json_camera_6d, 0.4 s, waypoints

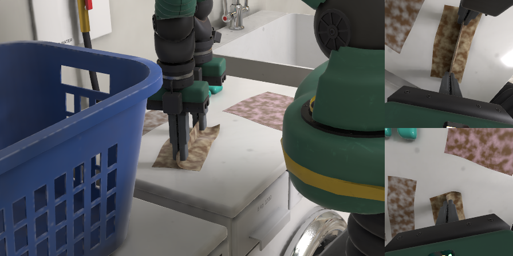R 16 -10 1357, 4 91 40, 96 7 -26, 2. L -23 48 1226, 4 91 41, 97 7 -24, 2. Camera 563, -4 -91 -40
{"right": {"position": [0.016, -0.010, 1.357], "rotation": [0.263, -0.399, 0.879, 0.964, 0.070, -0.256], "gripper": 0.002}, "left": {"position": [-0.023, 0.048, 1.226], "rotation": [0.251, -0.404, 0.880, 0.967, 0.068, -0.245], "gripper": 0.002}}

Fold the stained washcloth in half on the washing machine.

{"right": {"position": [0.016, -0.011, 1.358], "rotation": [0.263, -0.400, 0.878, 0.964, 0.070, -0.257], "gripper": 0.039}, "left": {"position": [-0.023, 0.048, 1.226], "rotation": [0.251, -0.402, 0.881, 0.967, 0.067, -0.245], "gripper": 0.039}}
